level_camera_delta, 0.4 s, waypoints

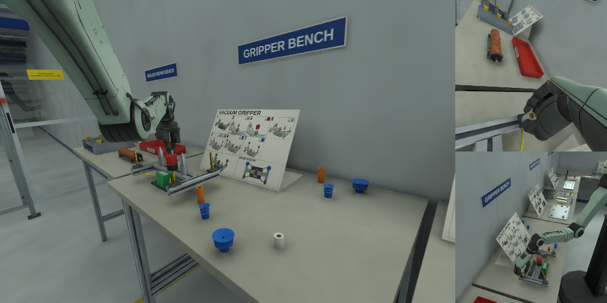R -284 245 996, 0 100 0, -6 0 100, 12, tips 19 39 148, 30 69 150, 8 71 149, -13 52 67. Base. Camera 1193, -2 26 97, 100 7 0

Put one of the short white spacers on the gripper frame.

R501500500500501500499t500499500i500501500m500501500r500500500 B500500500
